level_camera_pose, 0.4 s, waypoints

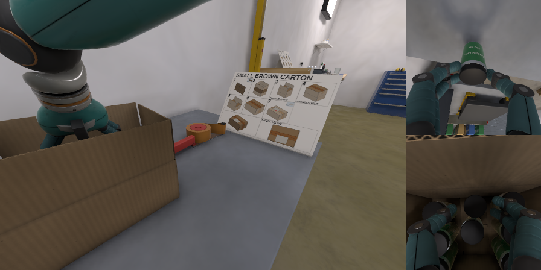R -252 176 275, -31 87 38, 77 0 64, 59, tips 0 -38 145, 12 40 146, -12 37 147. L -781 170 -32, -14 95 -28, 86 -2 -52, 40, tips 0 29 145, 12 -28 146, -12 -28 146. Base. Head 0 26. Camera 1072, 0 44 90, 100 0 0
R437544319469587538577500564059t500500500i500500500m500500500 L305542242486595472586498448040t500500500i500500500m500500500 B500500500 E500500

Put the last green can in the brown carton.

R438522317469587538577500564058i500497500 L324524252510594468591478466025t500489497i500510498m500509498
